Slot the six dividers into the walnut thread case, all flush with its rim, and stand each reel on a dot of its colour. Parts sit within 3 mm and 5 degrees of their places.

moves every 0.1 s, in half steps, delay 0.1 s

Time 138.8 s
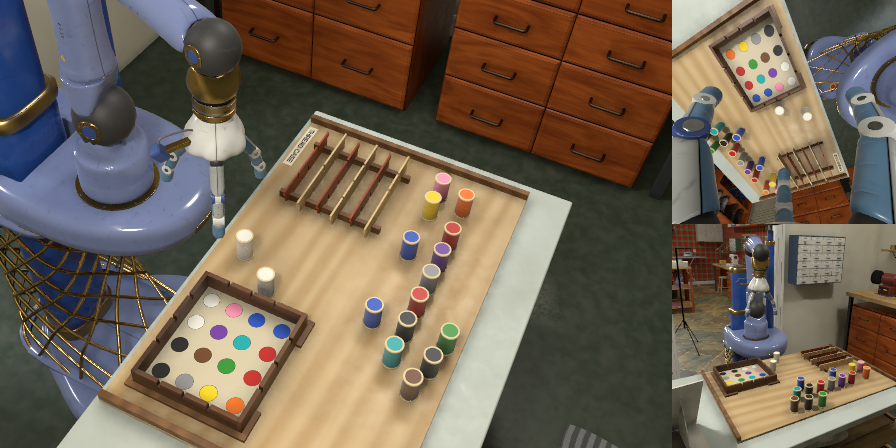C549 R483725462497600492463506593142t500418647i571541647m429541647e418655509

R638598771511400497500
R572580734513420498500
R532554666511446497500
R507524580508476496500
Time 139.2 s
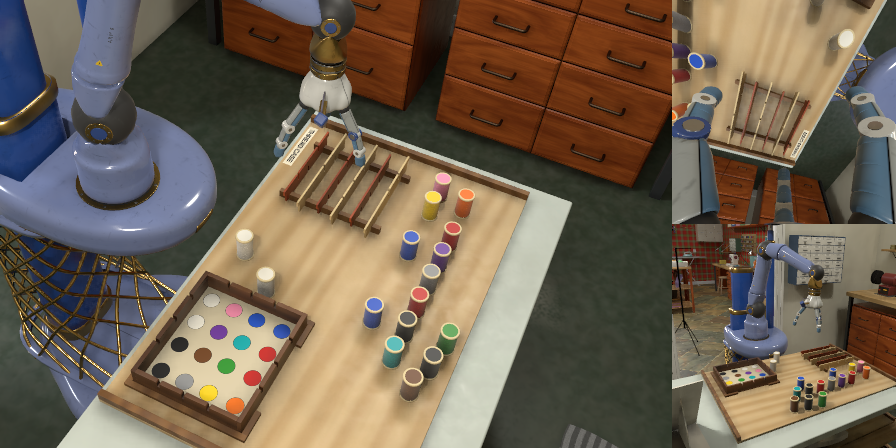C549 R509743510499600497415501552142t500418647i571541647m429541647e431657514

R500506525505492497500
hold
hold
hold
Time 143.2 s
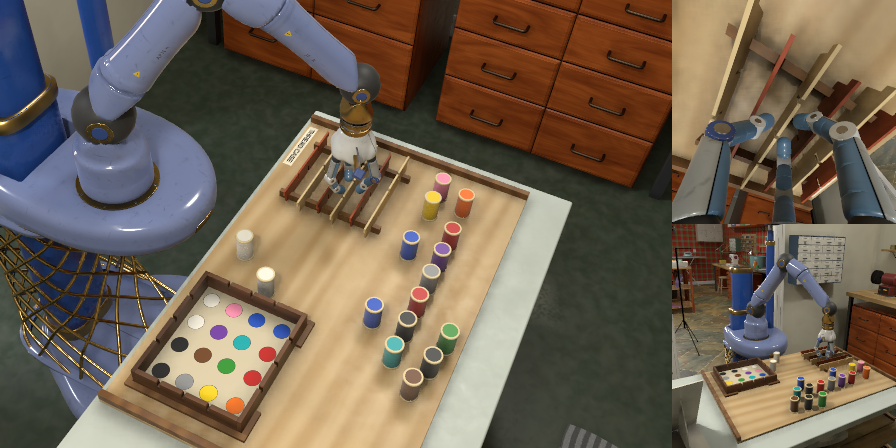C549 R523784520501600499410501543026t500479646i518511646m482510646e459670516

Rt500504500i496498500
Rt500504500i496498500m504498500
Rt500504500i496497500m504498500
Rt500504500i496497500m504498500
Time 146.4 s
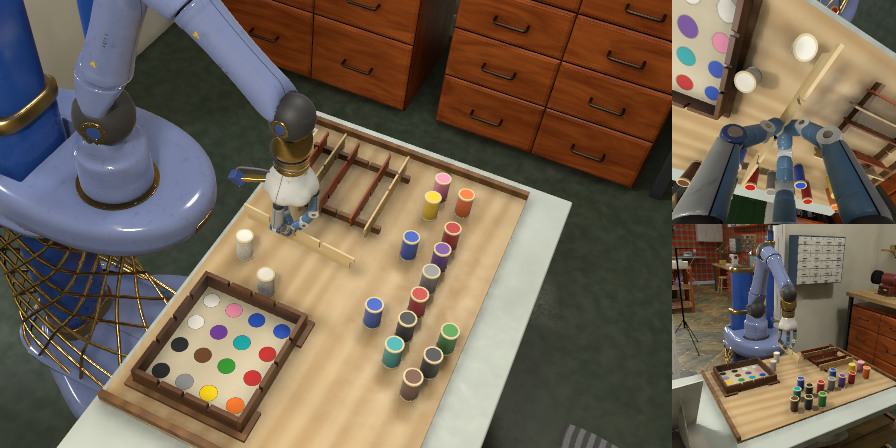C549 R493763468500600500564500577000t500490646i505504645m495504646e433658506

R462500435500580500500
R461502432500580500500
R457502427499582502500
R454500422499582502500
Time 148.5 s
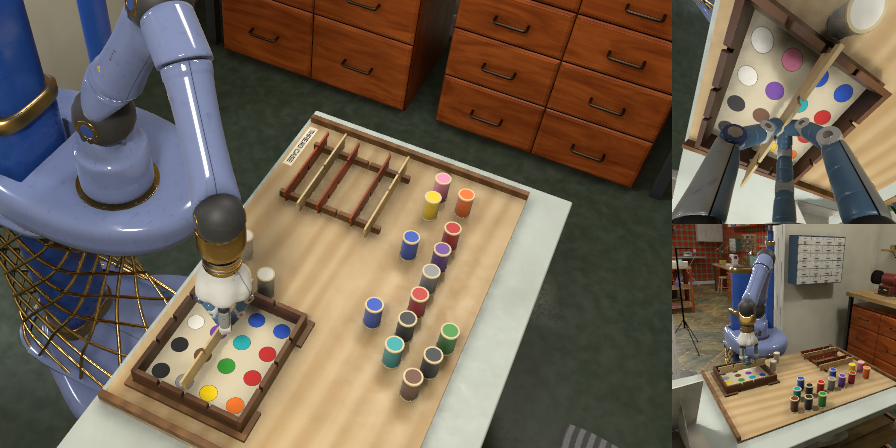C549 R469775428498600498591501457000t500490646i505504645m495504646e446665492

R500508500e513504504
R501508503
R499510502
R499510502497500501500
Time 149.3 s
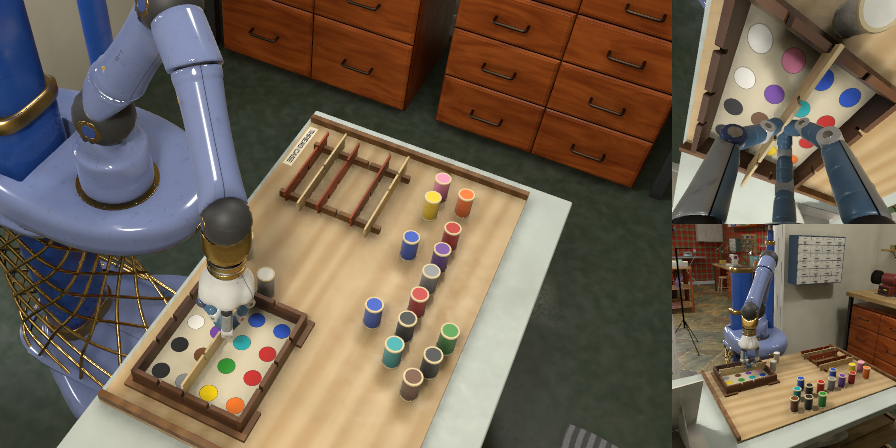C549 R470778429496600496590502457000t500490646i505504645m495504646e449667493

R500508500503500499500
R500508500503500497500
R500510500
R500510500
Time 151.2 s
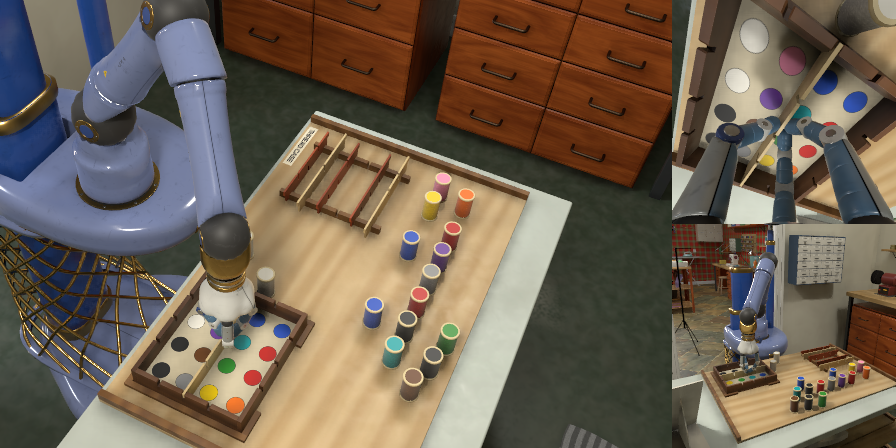C549 R470783428497600499590502457006t500486646i508506645m492506646e450668490

R510436527t500493501i508504502m491504501
R520430555t500496501i507503501
R526448588
R531476609
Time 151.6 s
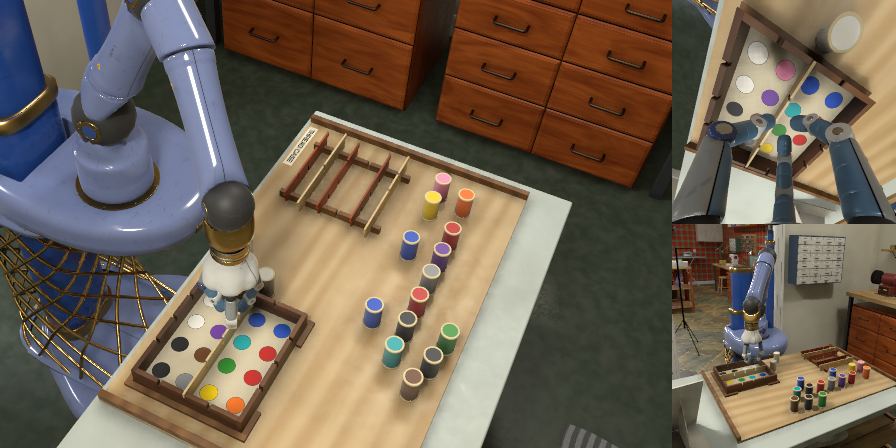C549 R472770434498600498591501458022t500479647i515509646m484509646e443663497

R536492621
R535500623503500499500
R535500625
R533500623
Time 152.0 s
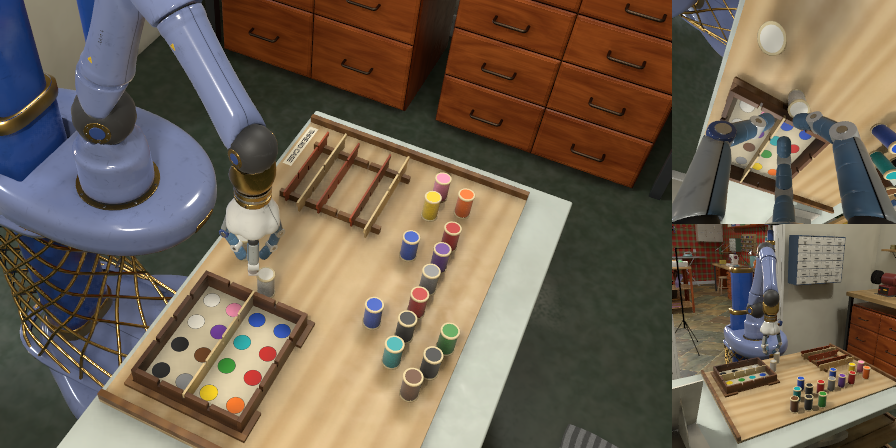C549 R480767460498600498590501457025t500479647i518510646m482510647e433658507

R535498623
R537498624
R537500624503500499500
R535500623
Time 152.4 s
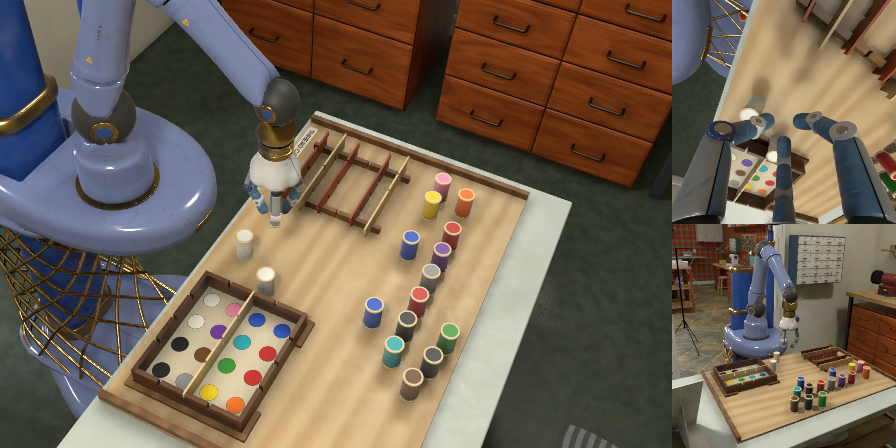C549 R488767486498600498590501457025t500479647i518510646m482510647e427656512

R535500623504500499500
R539502624
R541502625e528510543
R538506622503500497500
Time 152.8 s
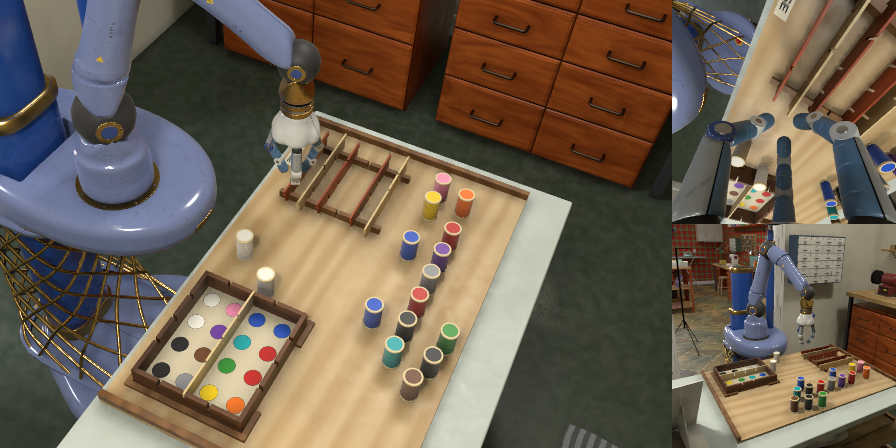C549 R497767516498600499590501457025t500479647i518510646m482510647e432658521

R536520615
R531534599
R521538564
R511536531
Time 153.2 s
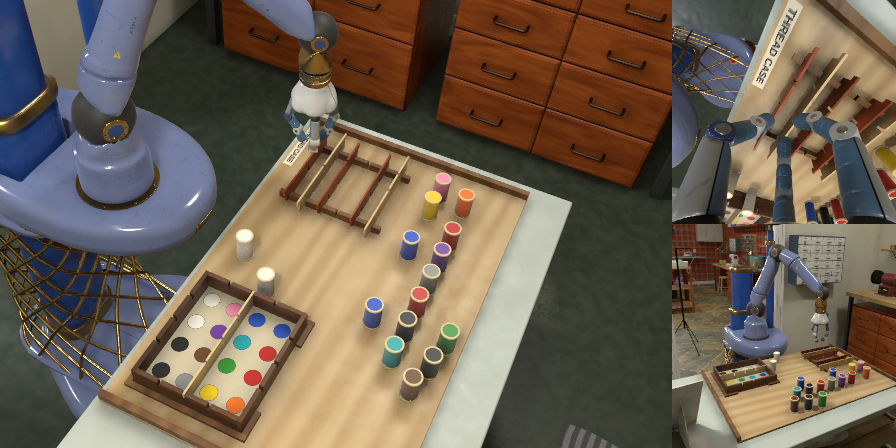C549 R504771537499600499590500457025t500479647i518510646m482510647e438661528

R505524510
R502514501
R500506500
R500504500
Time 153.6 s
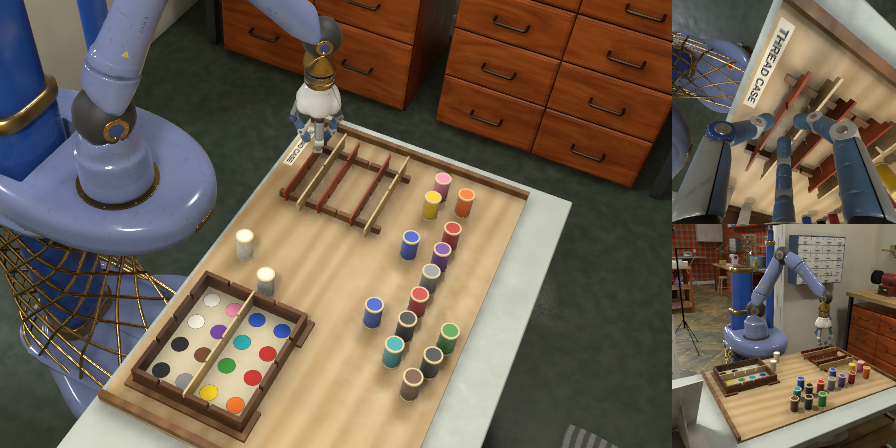C549 R505777542500600500590500457025t500479647i518510646m482510647e442663531

hold
hold
hold
R500508500500502500500
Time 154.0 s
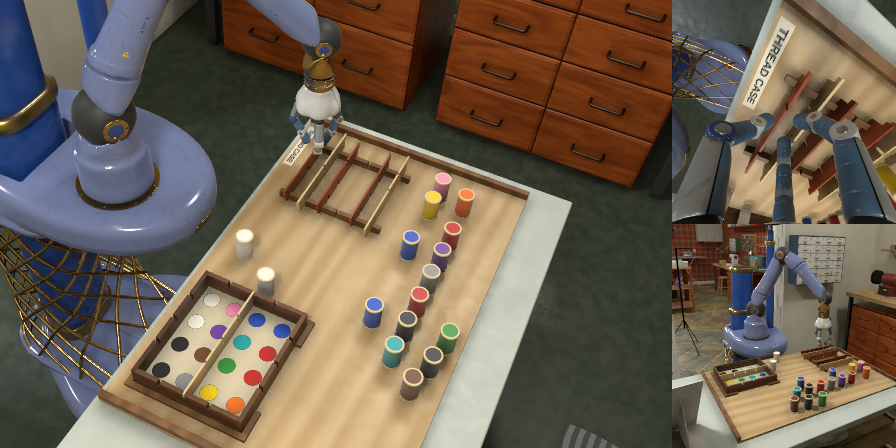C549 R505777542500600500590500457025t500479647i518510646m482510647e443663532

R502518501
R502524501
R499526502
R497522501
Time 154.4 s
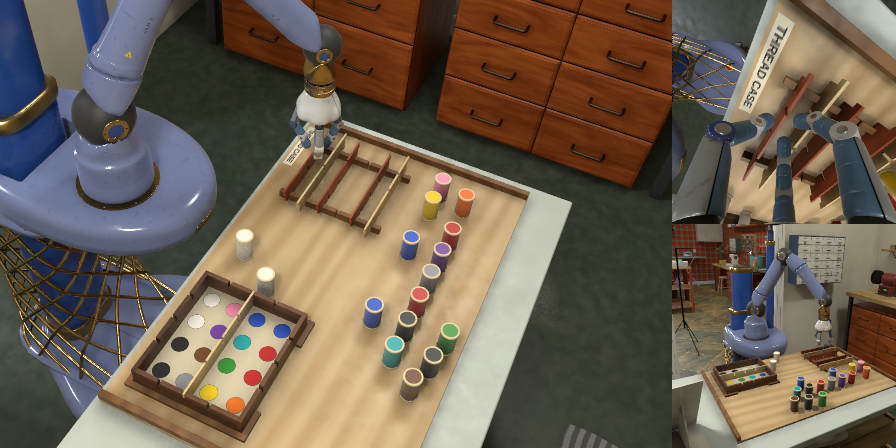C549 R506781542500600500590500456025t500479647i518510646m482510647e445664533

R500516500
R500508500
hold
hold
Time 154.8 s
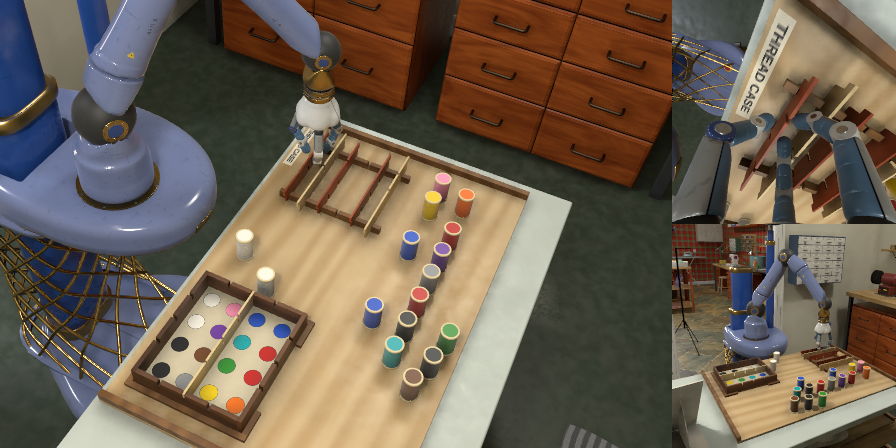C549 R505784542500600500590500456025t500479647i518510646m482510647e447665534

Rt500503500i499499500m502499500
Rt500505500i497498500m504498500
Rt500505500m504498500
Rt500505500i496498500m504497500
Rt500505500i496498500m504497500
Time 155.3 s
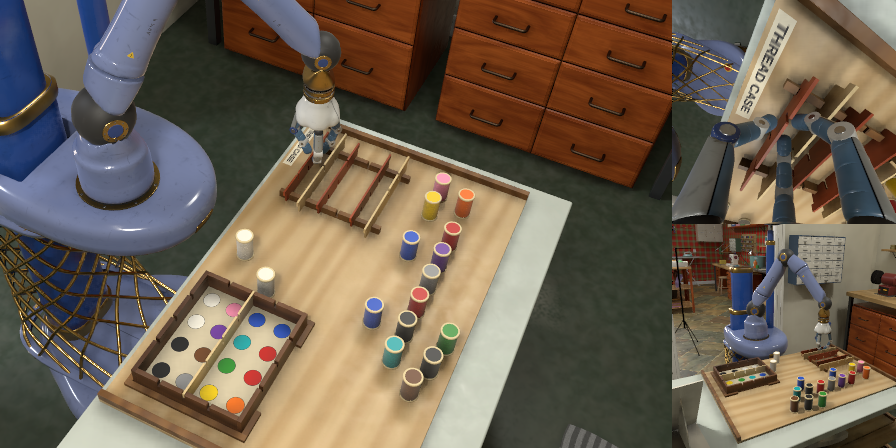C549 R505784542500600500590500456019t500483647i516509646m485509647e447665534

Rt500505500m504497500
Rt500505500i496498500m505498500
Rm505497500
Rt500500499i496498500m505497499
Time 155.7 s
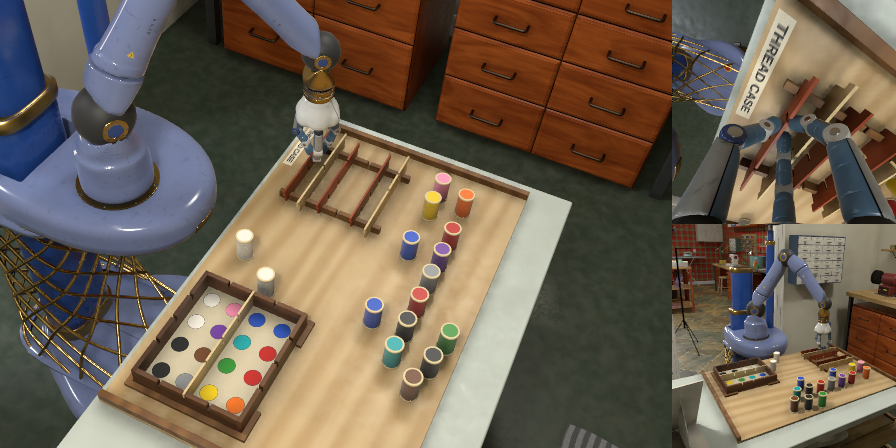C549 R505784542500600500590500456008t500489647i511507647m490507647e447665534

Ri501500500m506496499
Rt500508496i494496496m508494495
Rt500519490i482489487m519488485
Rt500527484i472484477m528482474
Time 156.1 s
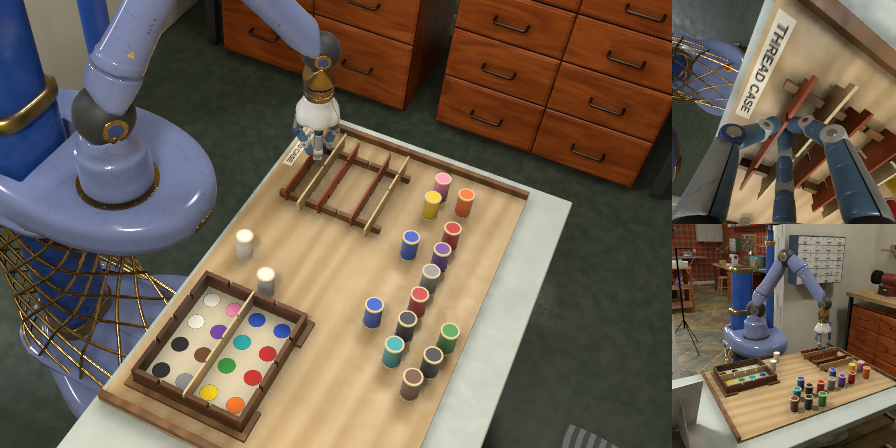C549 R505784542500600500590500456004t500488647i509506646m494505647e447665534

R500498500t500527482i472483475m528481472
R501486498i473483476
R501468498
R499444502m527481474
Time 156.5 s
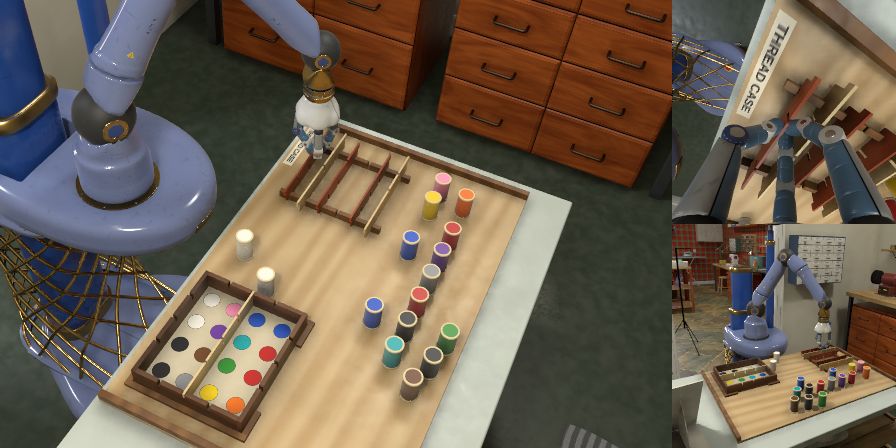C549 R505782542500600500590500456000t500491646i506505644m496505645e445664533

R497424497m528481473
R486420466500494500500
R474428431499486502500
R465456402499476502500
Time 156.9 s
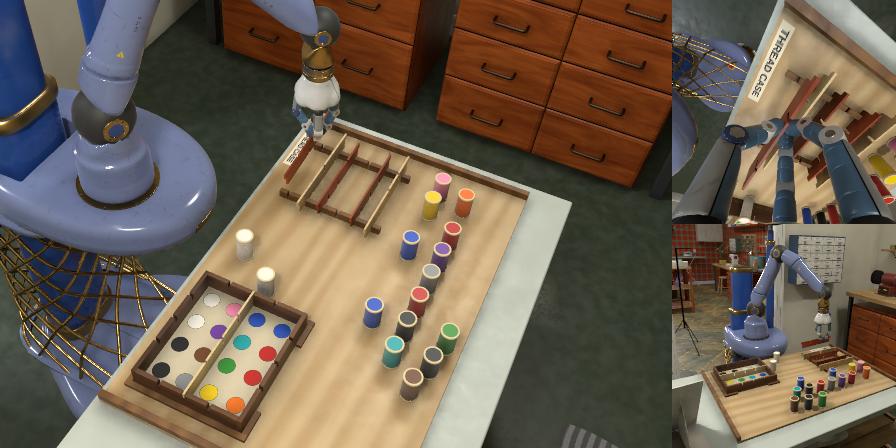C549 R504768539500600500591500458000t500491646i506505644m496505645e437660527

R456482384499468502500
R453498379499464502500
R453502379497458501500
R453502379497452501500
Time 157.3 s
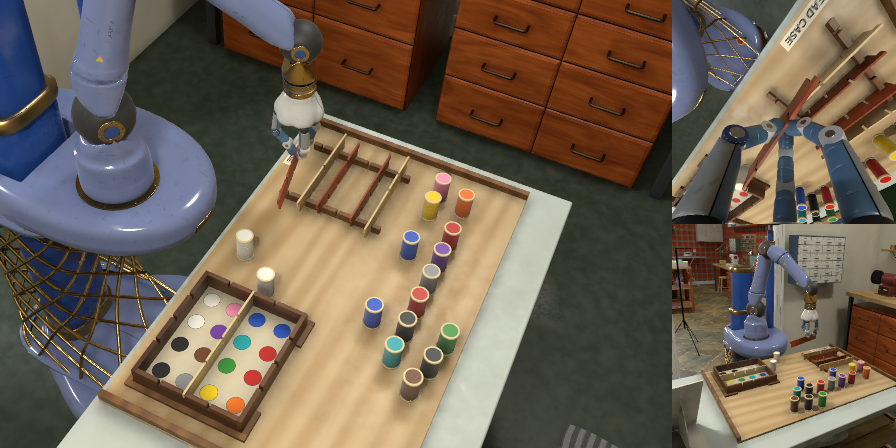C549 R494763512500600501599500483000t500491646i506505644m496505645e424656515

R451502379497448501500
R450500378497446501500
R451498381497446501500
R453500379497444501500
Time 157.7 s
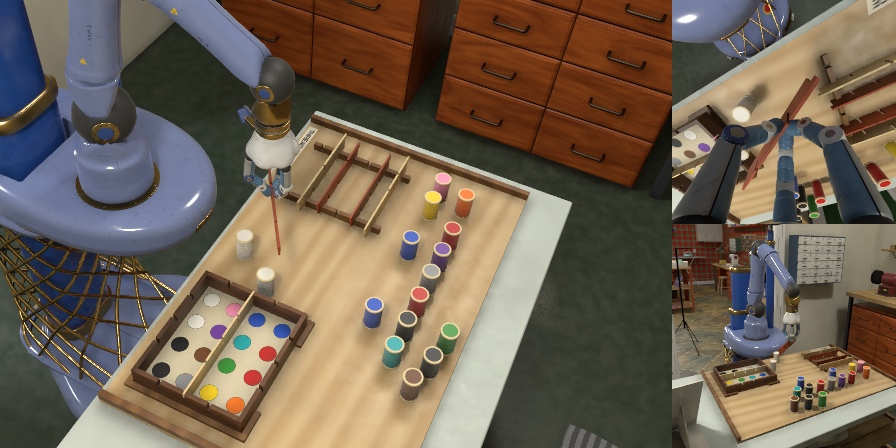C549 R485763490500600501598500517000t500491646i506505644m496505645e419655511

R455504376497444501500
R453502375497444501500
R453498379497446501500
R452496377497450501500e549510480
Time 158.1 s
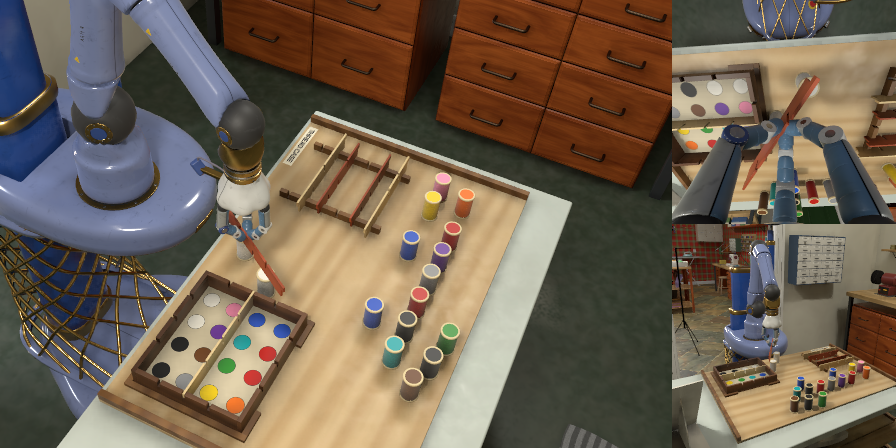C549 R474763463500600501583499556000t500491646i506505644m496505645e422655508

R451500379497454501500e557516473
R449502380497456501500e555520461
R448508382497462501500e551524447
R456524391496470499500e550530437
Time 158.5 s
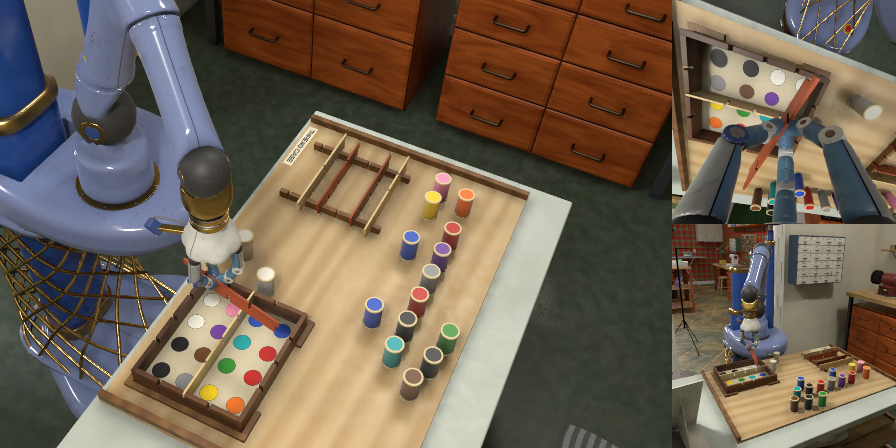C549 R464762438500600501558499582000t500491646i506505644m496505645e433659501

R465540407498478499500
R479542443497488501500
R491538476
R497526495
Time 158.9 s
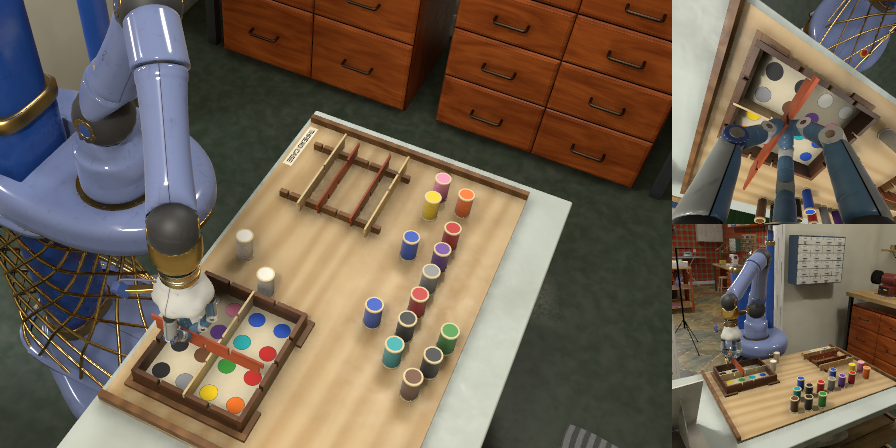C549 R456769419500600501543499590000t500491646i506505644m496505645e442665488

R499514497498500499500
R499506497
hold
hold
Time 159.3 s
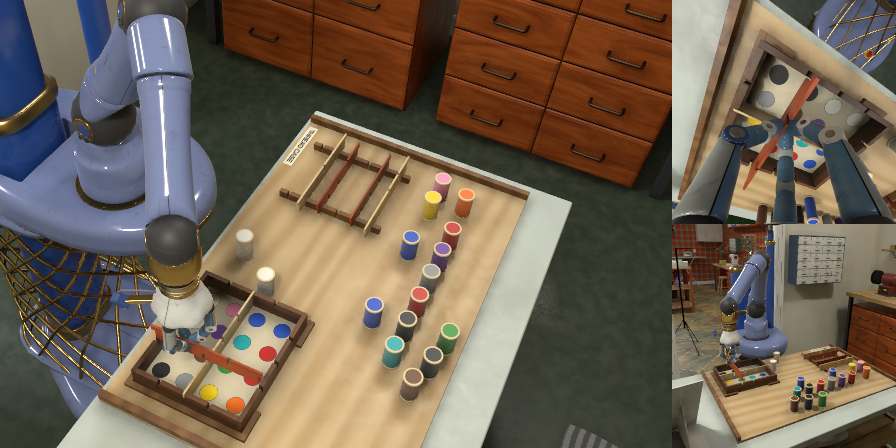C549 R456773418500600500543500590000t500491646i506505644m496505645e444667486

hold
R499502502498500499500
R501508503497502497500
R501510503497502497500
R500510500495502496500
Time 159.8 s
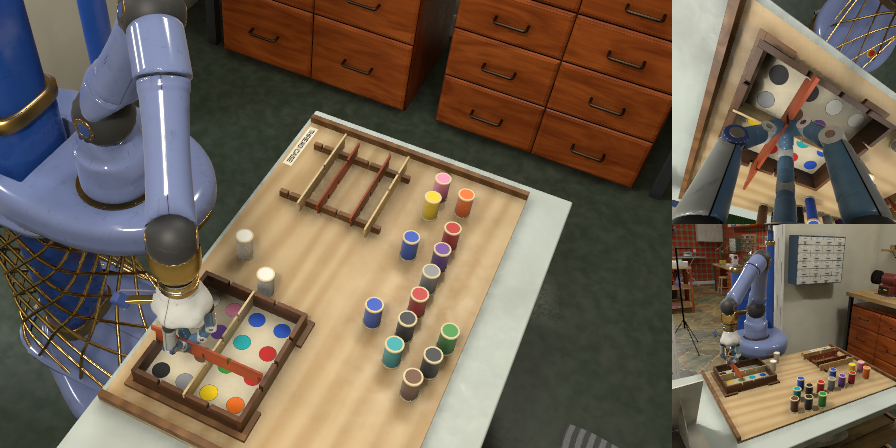C549 R456774418501600498544501590000t500491646i506505644m496505645e443666486

R500510500495502496500
R497510501
R500510500499502497500
R500510500
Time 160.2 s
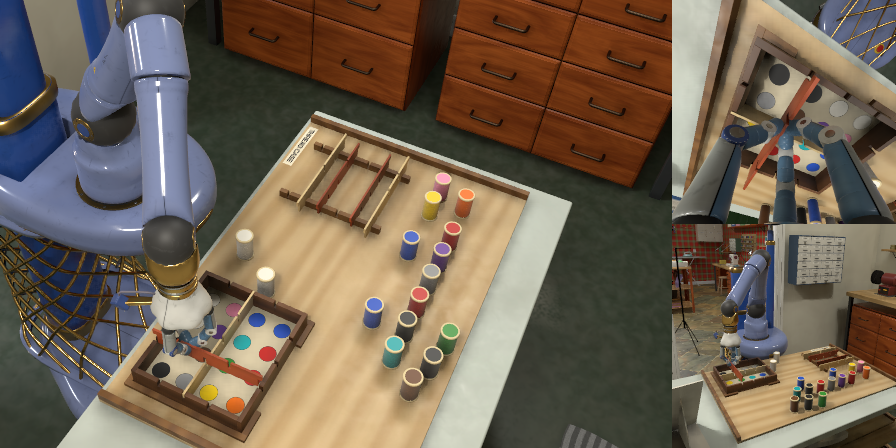C549 R456776418503600496545503589000t500491646i506505644m496505645e443666486

R500510500
R500510500499500497500
R497508501
R496506501
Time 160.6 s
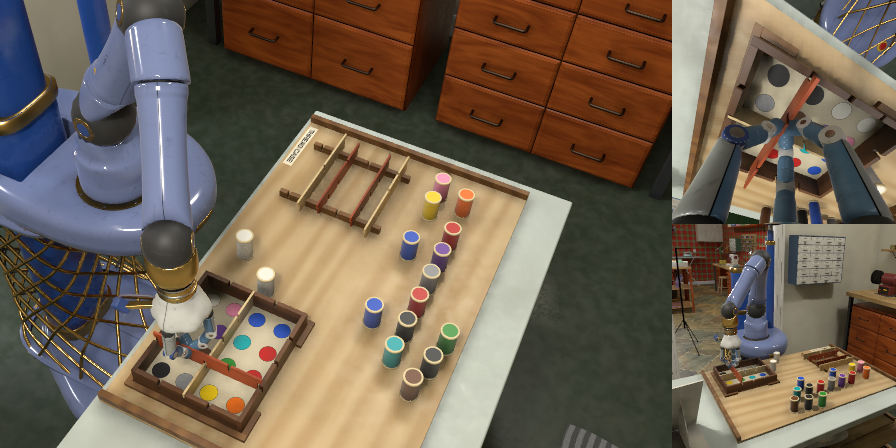C549 R456779418504600495545502589000t500491646i506505644m496505645e443666485

R496506501
R497506501501500503500
R500506500503500505500
R502508501503500505500
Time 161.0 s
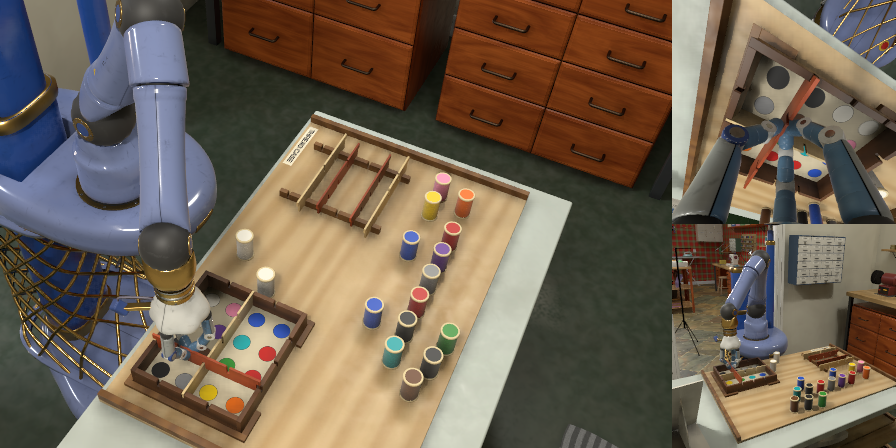C549 R455780418504600495545502589000t500491646i506505644m496505645e443667485

R502508501
R500510500
R500510500
R500510500
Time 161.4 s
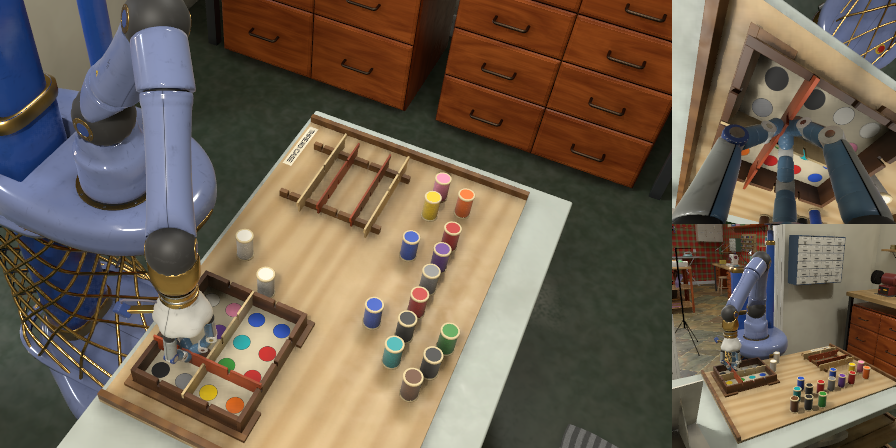C549 R456782418502600496545502589000t500491646i506505644m496505645e445668483

R500510500
R501508498
R501508498
hold
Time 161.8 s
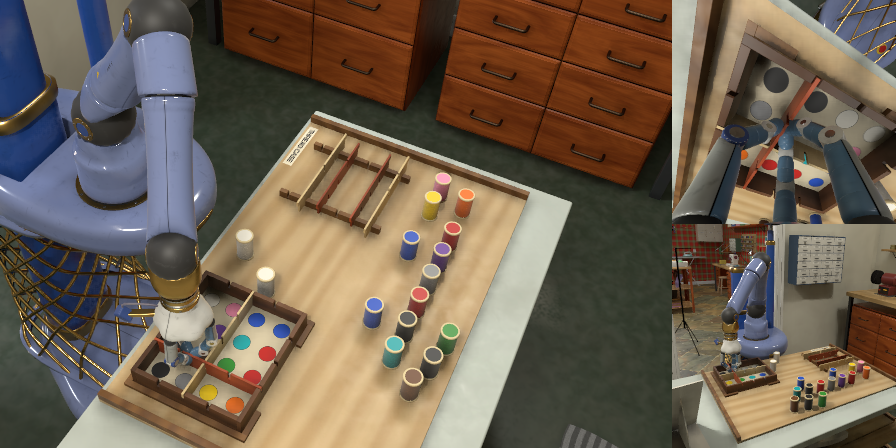C549 R456784418502600496545502589000t500491646i506505644m496505645e446669482

hold
R500502500501500503500t500515492i484490489m517488487
Rt500501499i498499499m502499499
R501502503t500499500i501500500m499500500
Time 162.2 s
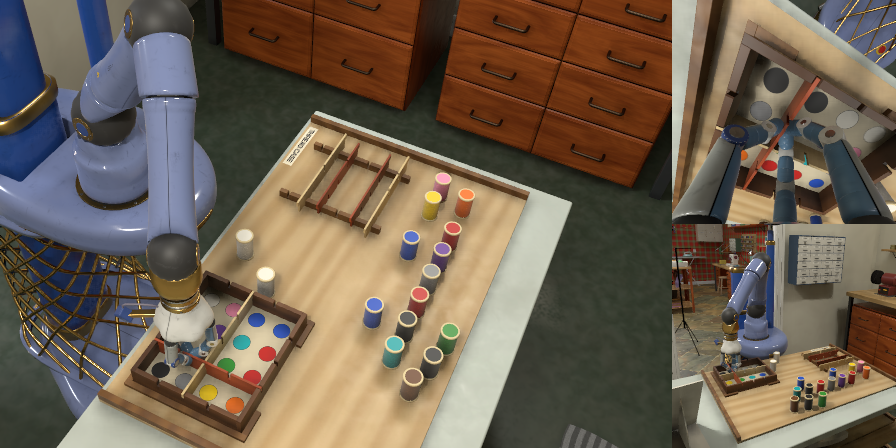C549 R456784418501600497545502589000t500491646i506505644m496505646e446669482

R501500503t500499500i501500500m499500500
Rt500499499i501500499m499500499
R499498502t500498499i501501499m498501499
R499490502t500493500i506503501m492503500
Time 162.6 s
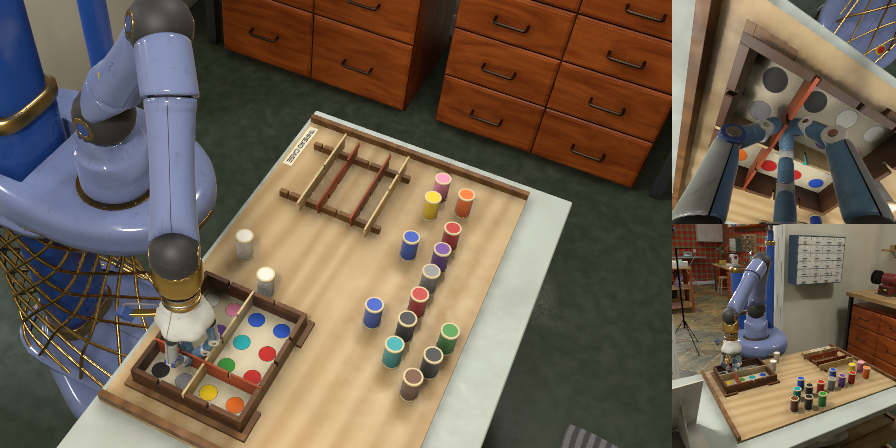C549 R456784418501600497545502589005t500488646i508507644m494507646e446669482

R501482503t500492501i506502502m492503501
R502474501t500496501m493502501
R503464503t500498500i504501501m495501500
R517444520500504500500t500498500i504502501m495501500e485478539
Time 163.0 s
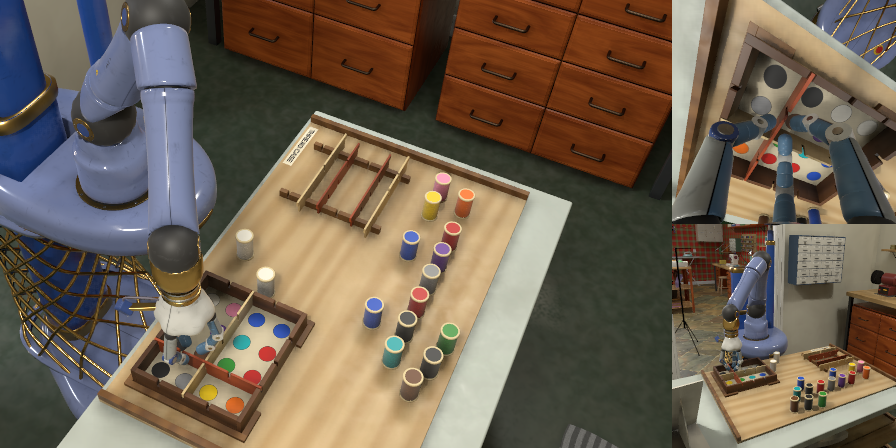C549 R456780419501600497545502589019t500481647i514509646m486509646e445668484

R536430543500512500500e481472559
R559448570500520500500e483476564
R576476588502528501500
R585492595502536501500i501500500
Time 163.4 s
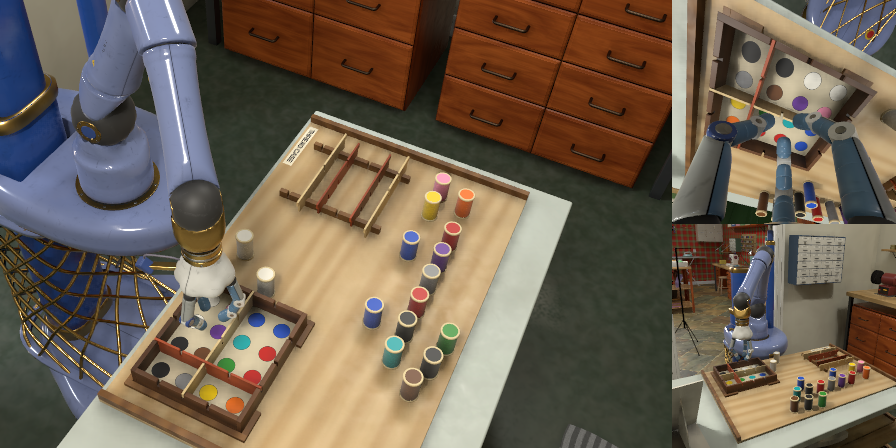C549 R466768430501600496555503583025t500479647i517510647m482510646e441662496

R586496598502542501500
R586498598503546499500
R586500598503550499500e522506547
R586500598504554499500
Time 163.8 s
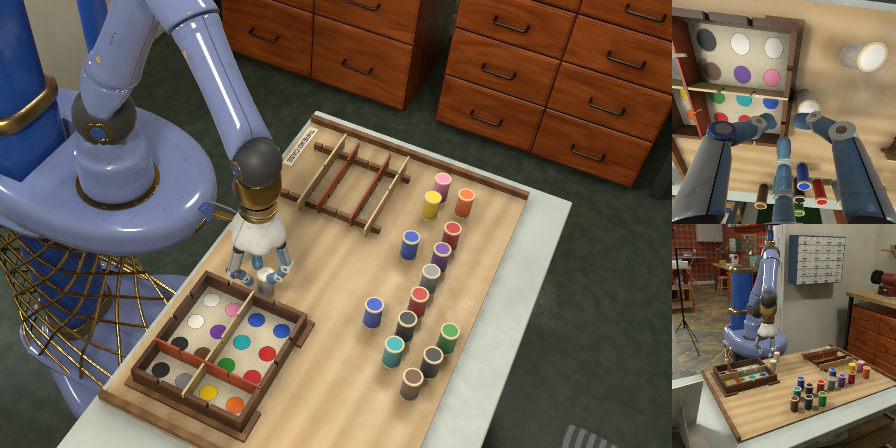C549 R487767454499600497582502557026t500479647i518510647m482510646e443661510

R585500595503554499500
R583498595503556499500
R584498597503554499500e536520552
R586500596503554499500e539528555
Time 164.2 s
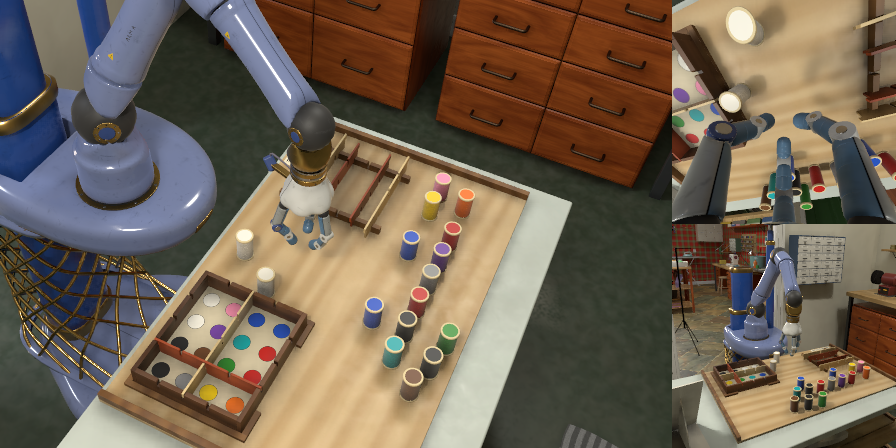C549 R503767472498600498597502524026t500479647i518510647m482510646e448664517

R588500596503554497500e541532555
R586500596503550497500
R586500598503546499500
R583502595501542498500
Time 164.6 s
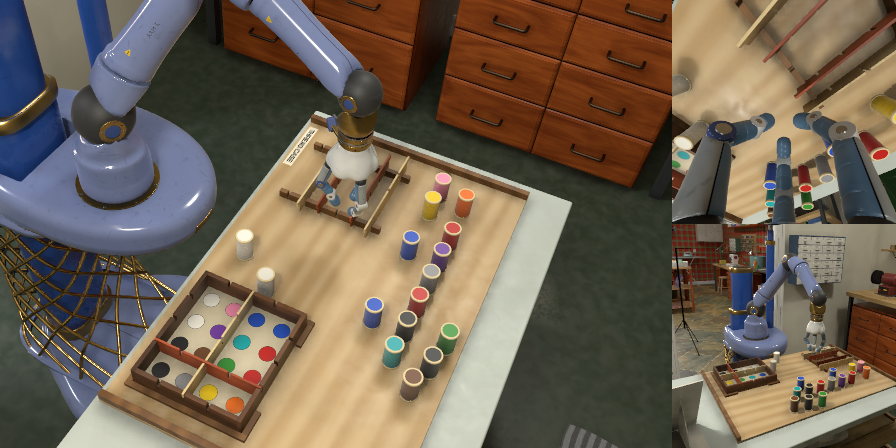C549 R525767496498600499598502480026t500479647i518510647m482510646e459673533

R581506594501536496500
R577520586501530496500e542554539
R569536573503522499500e544560533
R545540549503512499500
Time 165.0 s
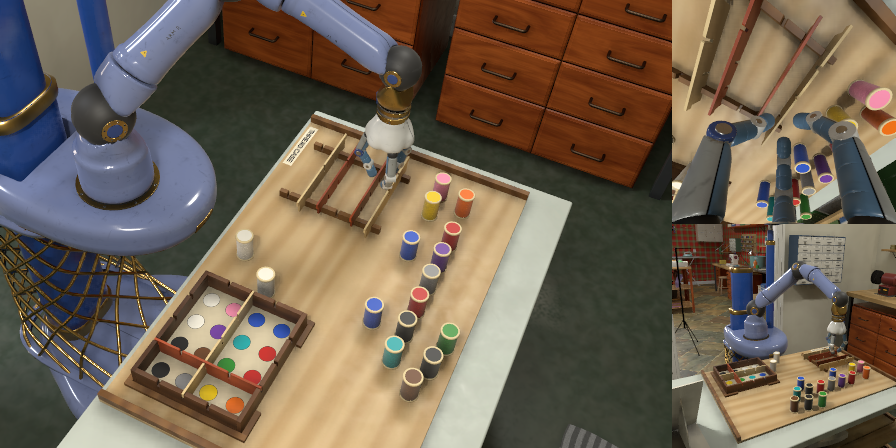C549 R541771515498600500591501458026t500479647i518510647m482510646e468685541

R520536521
R507524504
R504514501
hold
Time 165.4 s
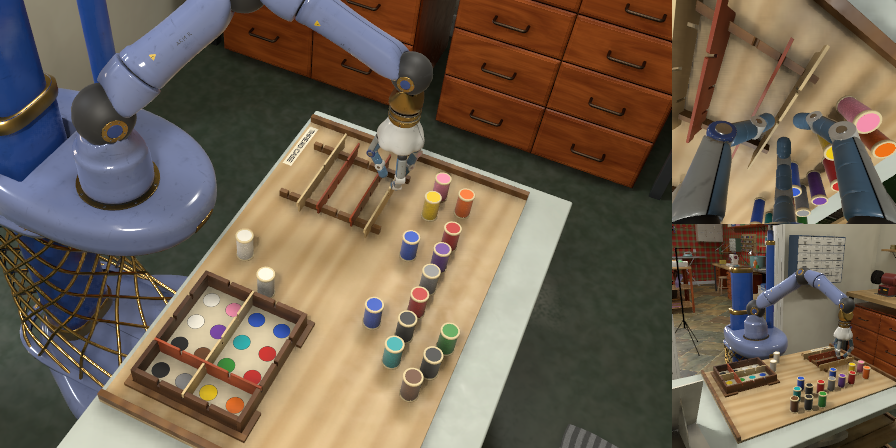C549 R544777518499600500590501457026t500479647i518510647m482510646e471688542

R500502500
hold
hold
hold
R500510500
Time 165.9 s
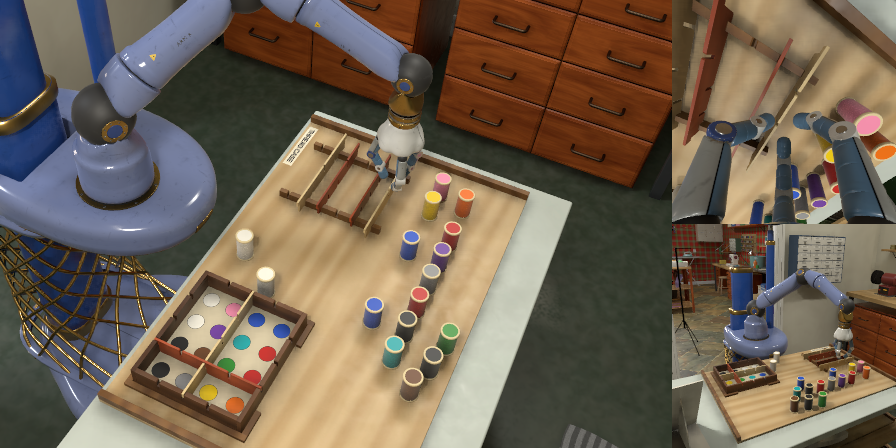C549 R544777519499600500590501457026t500479647i518510647m482510646e471688542

R501520503
R499524502
R497524501
R500520500
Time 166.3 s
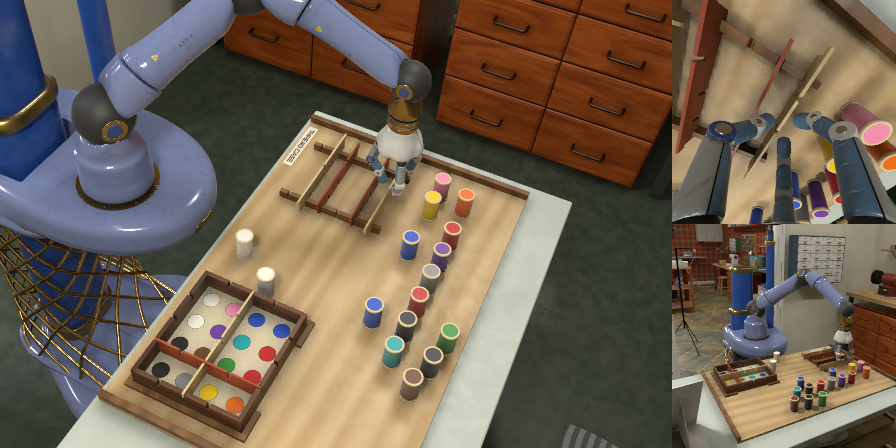C549 R544781519499600500590501457026t500479647i518510647m482510646e472690543

R500516500
hold
R500502500
hold
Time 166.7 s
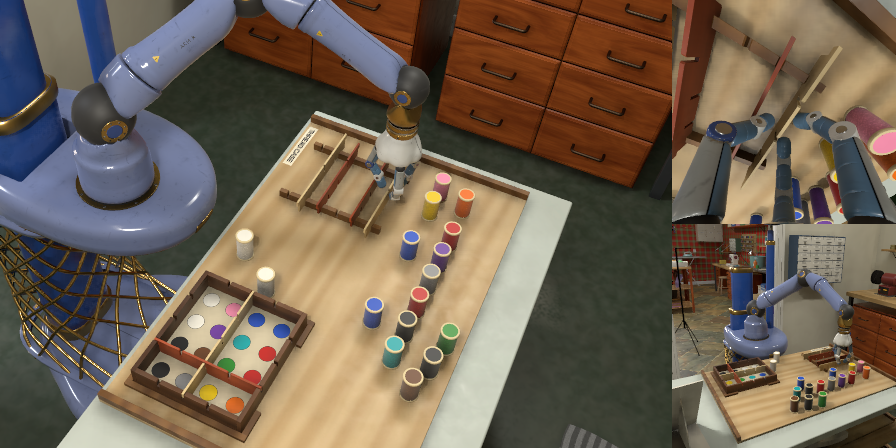C549 R544784519499600500590501457026t500479647i518510647m482510646e473691543

Rt500505500i495497500m504498500
hold
Rt500505500i495497500m504498500
Rt500505500i495497500m504498500
Rt500505500i495497500m504498500
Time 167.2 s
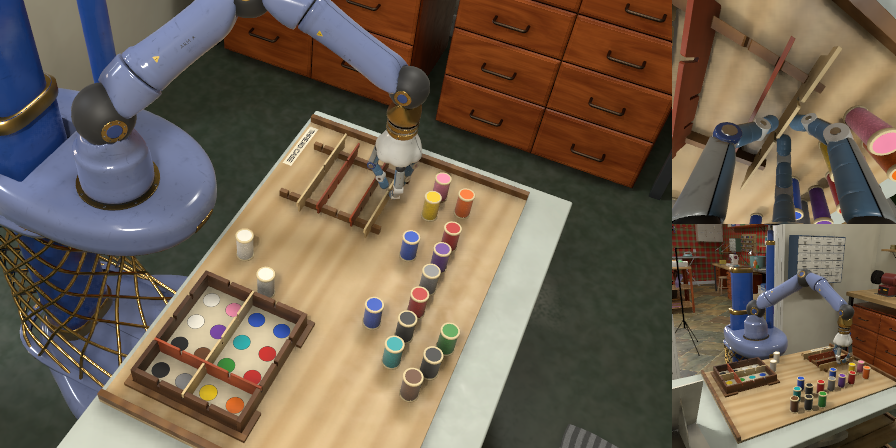C549 R544784519499600500590501457015t500485647i513507647m485508646e473691543

Rt500505500i495497500m504498500
Rt500505500i494497499m504497500
Rt500500499i499499499m504497500
Rt500499499m505497500
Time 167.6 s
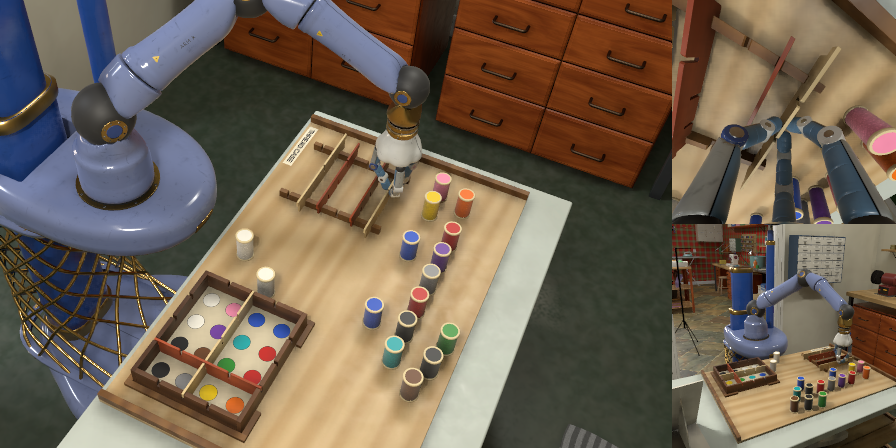C549 R544784519499600500590501457006t500489648i508506648m489506647e473691543

Rm505497499
Rm505497500
Rt500511495i487492493m512492492
Rt500521488i476486482m523486481
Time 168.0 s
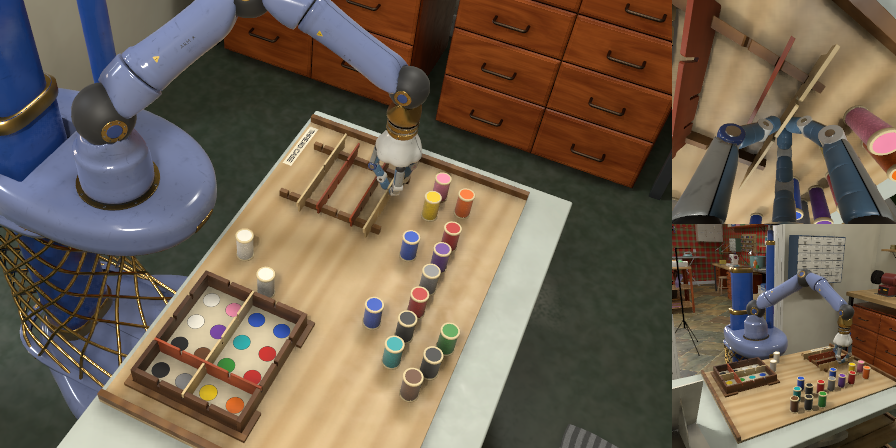C549 R544784519499600500590501457004t500487647i509505647m494504648e473691543

R500492500t500527482i469482472m530482470
R500478500
R500456500m529482472
R500432500t500525484i471483474
